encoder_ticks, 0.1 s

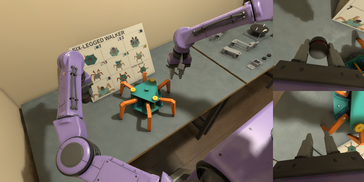R joints 146 11 30 101 -12 -66 89, 490 -116 158, 0 0 -100, 53 85 0, 32. L joints 86 39 104 63 -56 -123 -106, 629 302 140, 0 0 -100, 13 -99 0, 47. Torso joints 692. Base. Camera 100 361 745, 54 -34 -77, -55 -83 -2
3705,2176,2392,3197,1908,1295,3058,32,3028,2490,3236,2769,1415,648,836,47,692,0,0,2048

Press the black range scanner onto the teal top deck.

3742,2314,2386,3312,1790,1286,2843,32,3041,2471,3225,2901,1477,614,877,36,692,0,0,2048
